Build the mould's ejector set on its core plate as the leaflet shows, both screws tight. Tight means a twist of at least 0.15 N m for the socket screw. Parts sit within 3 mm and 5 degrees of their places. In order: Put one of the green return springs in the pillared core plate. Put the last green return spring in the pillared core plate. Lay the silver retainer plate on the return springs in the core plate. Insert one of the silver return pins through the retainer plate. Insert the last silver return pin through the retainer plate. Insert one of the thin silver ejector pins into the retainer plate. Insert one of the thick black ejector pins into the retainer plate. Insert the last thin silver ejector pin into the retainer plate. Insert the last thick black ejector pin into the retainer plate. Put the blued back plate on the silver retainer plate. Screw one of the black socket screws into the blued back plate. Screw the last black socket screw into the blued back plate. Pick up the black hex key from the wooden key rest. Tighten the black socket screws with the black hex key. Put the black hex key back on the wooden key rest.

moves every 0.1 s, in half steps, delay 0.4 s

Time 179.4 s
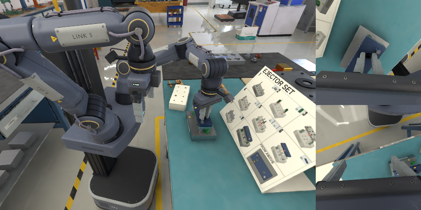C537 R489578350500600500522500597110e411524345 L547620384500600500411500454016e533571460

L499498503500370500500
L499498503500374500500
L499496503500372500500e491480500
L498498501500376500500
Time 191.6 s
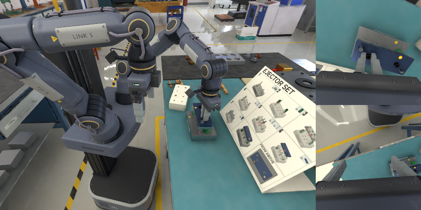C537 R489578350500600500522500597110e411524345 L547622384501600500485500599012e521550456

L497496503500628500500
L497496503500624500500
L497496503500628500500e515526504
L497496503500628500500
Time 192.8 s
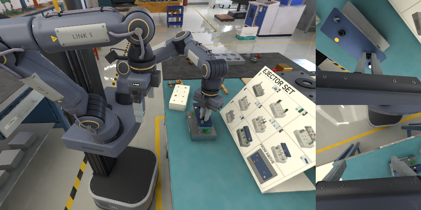C537 R489578350500600500522500597110e411524345 L547622383500600500556500417012e530564460

L498498501500628500500
L498498501498620501500
L496498502500580500500
L496498502500532500500
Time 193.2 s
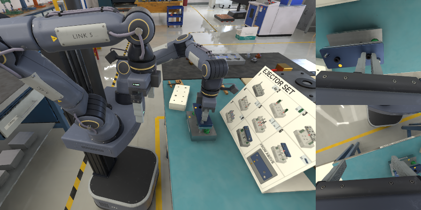C537 R489578350500600500522500597110e411524345 L547622383500600500471500404012e532568460

L498498501500508500500
hold
hold
L498498501500500500515
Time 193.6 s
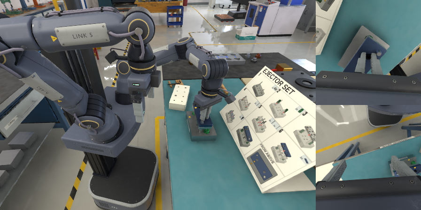C537 R489578350500600500522500597110e411524345 L547622383500600500413500451012e533571460

L498498501500500500504e502508499
hold
hold
hold
hold
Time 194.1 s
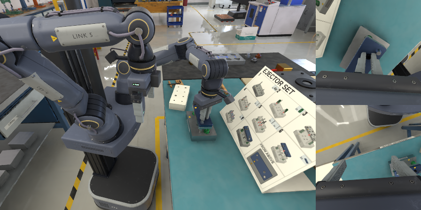C537 R489578350500600500522500597110e411524345 L547622383500600501412500453012e533571460

L496496502
L494478501
L494458501
L496446500
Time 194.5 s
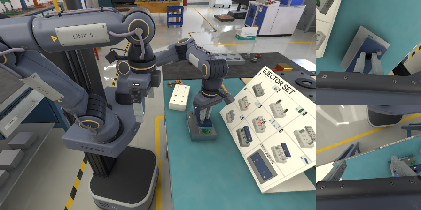C537 R489578350500600500523500597110e411524345 L547622384500600501412501453015e533572460

L498452501
L498468501
hold
hold
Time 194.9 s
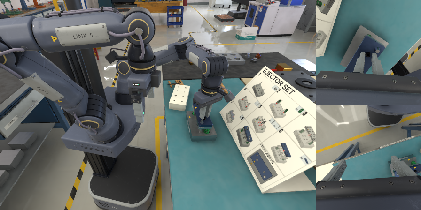C537 R489578350500600500523500597110e411524345 L547618383500600501411500454016e533570459

hold
hold
hold
L500500504
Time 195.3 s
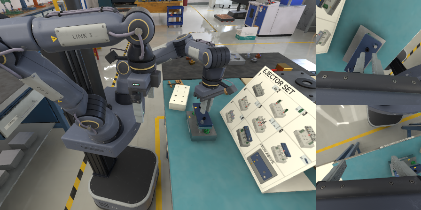C537 R489578350500600500523500597110e411524345 L546611383500600501411500454016e531567458

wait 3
B500499500
B500493500
B501481500
B501466500
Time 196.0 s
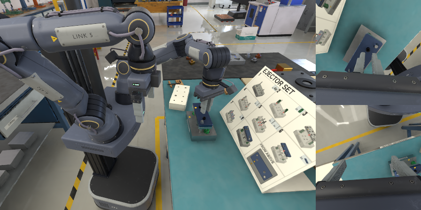C537 R489578350500600500522500597110e411524345 L547611384500600501411500453016e531567459

B502454500
B502445500
B502438500
B502434500
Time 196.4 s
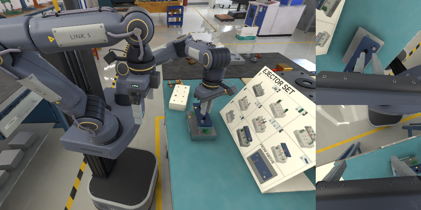C537 R488578346500600500522500597110e410524342 L546611380500600500412500453016e531567456

B502436500
B503440500
B502447500
B502457499
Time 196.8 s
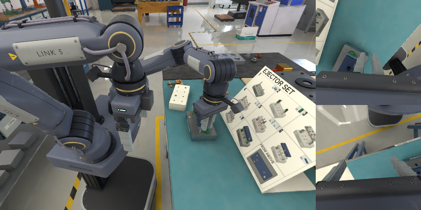C537 R483578323500600500522500597110e406524321 L541611356500600501412500453016e526567434

B501470499
L499498507 B501483500
hold
hold
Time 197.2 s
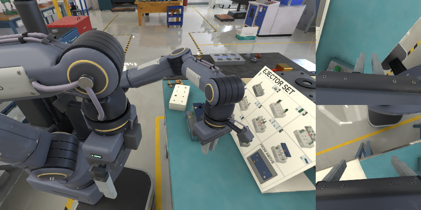C537 R479578299500600500523500597110e401524296 L537611332500600501411500453016e522567410

hold
hold
hold
hold
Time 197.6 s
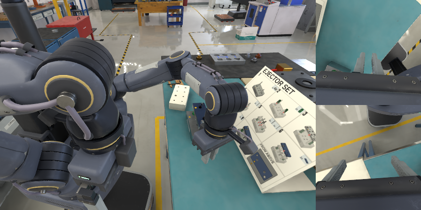C537 R478578293500600500523500597110e400524288 L536611327500600501411500453016e520567402

hold
L498498519501496497500
L497496541501492497500
L498496573502484495500
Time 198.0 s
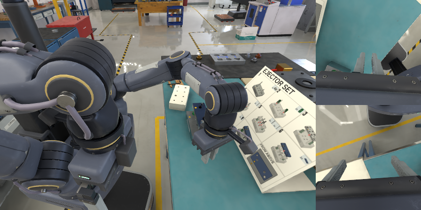C537 R478578293500600500523500597110e400524288 L536611326500600501411500454016e520567402

L500496597506478493500e496482588
L497496614507474490500e488478600
L490496619507474490500e479476604
L489498620507474492500
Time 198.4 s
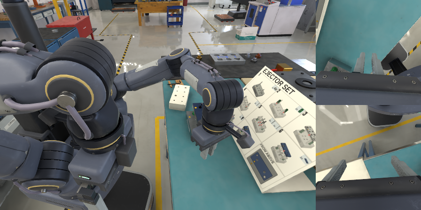C537 R478578293500600500523500597110e400524288 L536611332501600501413502450016e520566405

L490498617508474494500
L494500617508474494500
L497502618508474494500e453478590
L492502618508474494500e448480583
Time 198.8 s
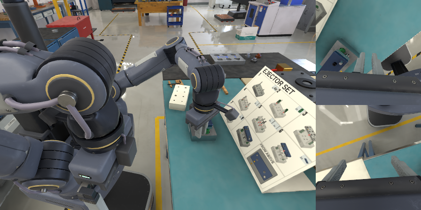C537 R478578293500600500523500597110e400524288 L535611355508600506424510436016e518561425

L488502618510474493500e441478578
L489500620510474493500e432476573
L493498620511474495500e427476566
L493498620509474496500e424476559
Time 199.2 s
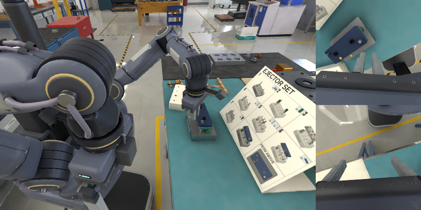C537 R478578293500600500523500597110e400524288 L534611378510599513438517424016e509555444

L489498621511474495500e418476553
L489498620511474495500e420476545
L488496618512476497500e422480536
L490494612512476497500e427482527
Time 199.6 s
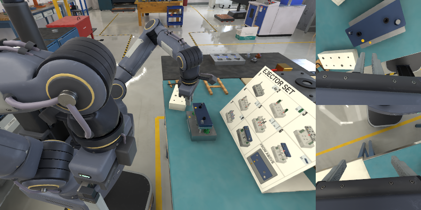C537 R478578293500600500523500597110e400524288 L532611403511597521454524415016e495550460

L489494615512474497500e429484522
L490494617512474497500e433486517
L488494618512474497500e440488514
L487496616511474499500e449492512
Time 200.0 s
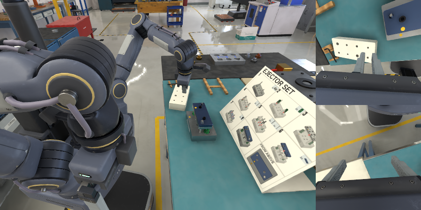C537 R478578293500600500523500597110e400524288 L531611427510595530470532410016e479546470

L487500616511474499500e457496511
L486516614511474499500e468506512
L486532610513476499500e481514515
L488550604511478499500e495524522
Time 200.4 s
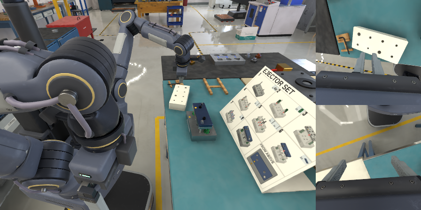C537 R478578293500600500523500597110e400524288 L529610451505592539488539409016e465543474

L491564590509480500500e506534528
L493578571509484500500e514542531
L495582553506488499500e520548530
L497566528504494500500e517538523
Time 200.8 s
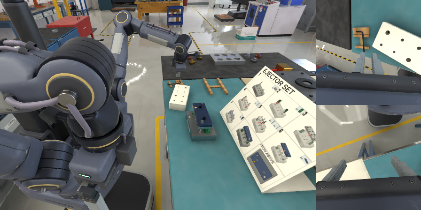C537 R478578293500600500523500597110e400524288 L526615474498589546504546411016e458544477

L499542507502498499500
L499520498
hold
hold
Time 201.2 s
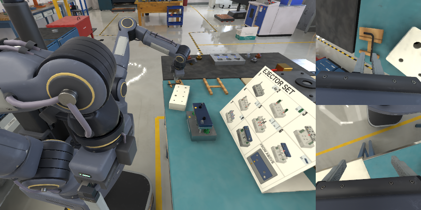C537 R478578294500600500523500597110e400524288 L525631488492587549513550414016e460552483

hold
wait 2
L498498496
L498498495
hold
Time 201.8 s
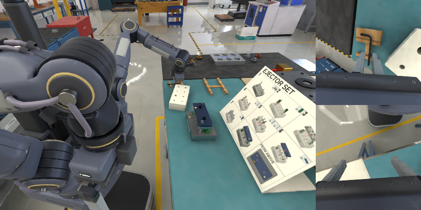C537 R478578294500600500523500597110e400524288 L525635489492587549514550415016e461555484

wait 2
L497506503
L496516506
L496528511500498500500
L494534511
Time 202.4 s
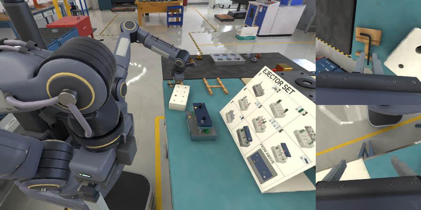C537 R478578294500600500523500597110e400524288 L525635488492587549514550415016e461555484

L497530512
L496520511e501518511
L498508505
hold
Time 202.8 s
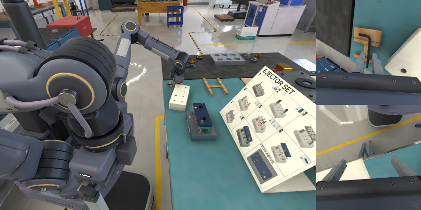C537 R478578294500600500523500597110e400524288 L525639490492587549514550415016e462557485

hold
L499498498500500500484
hold
hold
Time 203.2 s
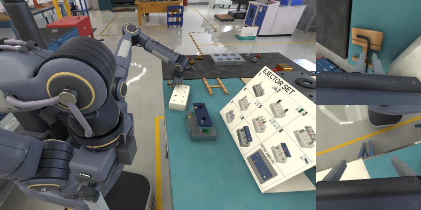C537 R478578294500600500523500597110e400524288 L524643492492587549514550415016e462560487

hold
hold
hold
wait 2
L497480499
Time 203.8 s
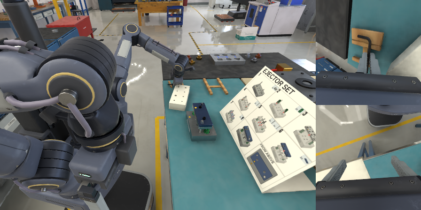C537 R478578294500600500523500597110e400524288 L524643492492587549514550415006e462560487

L497458497
L498426490497498499500e479458479
L498404477493496499500e477452473
L503398453486494498500e480452470
L506408431479492497500e488460473
L510418416473488495500e495470478
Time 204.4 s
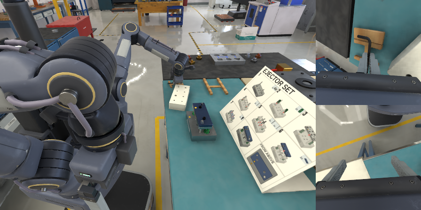C537 R478578294500600500523500597110e400524288 L524639491492587549514550415005e461557486

L510430407468486493500e499480483
L512458400467486491500e506494493
L512482396465486490500
L515498392465486490500
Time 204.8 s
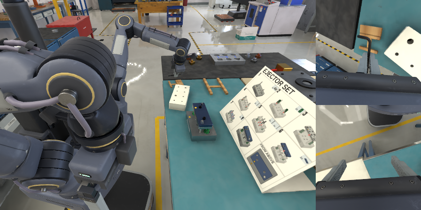C537 R478578294500600500523500597110e400524288 L525620483492591541519542411005e457548480

L516502391464484488500
L520502390464484488500
L519502392465486485500
L520500390466486483500
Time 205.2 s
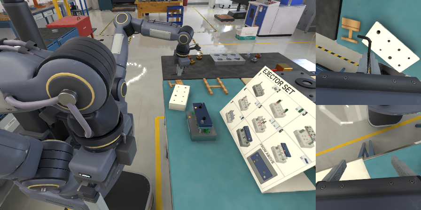C537 R478578293500600500523500597110e400524288 L528610463495598519529519406005e457546478

L518496391466484483500e514520511
L518492391466484483500
L520492390466486483500
L519494392467486480500
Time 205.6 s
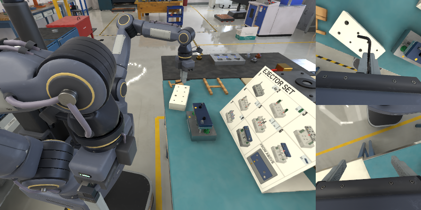C537 R478578293500600500523500597110e400524288 L532611441503600494540493408005e460548480

L518496395469486479500
L517498398469486481500
L516502409472488482500
L509508439481490487500
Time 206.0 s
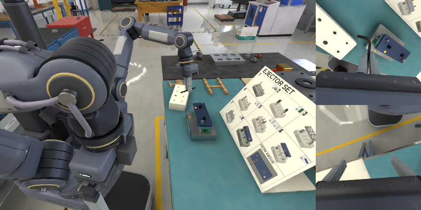C537 R478578294500600500523500597110e400524288 L536610418516595472547468418005e463551481

L503512468490494492500
L499510487
L498504496
hold
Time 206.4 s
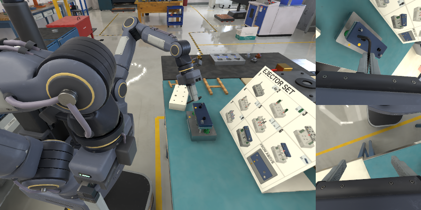C537 R478578293500600500523500597110e400524288 L540610398531584455548446431005e467551480

hold
hold
hold
L499500503
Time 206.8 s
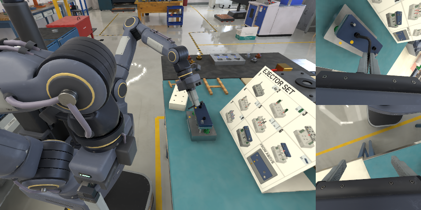C537 R478578293500600500523500597110e400524288 L540612394535581452548441435005e468551479

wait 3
L498500496
L499500494
L499500494
L500500496
L498500496
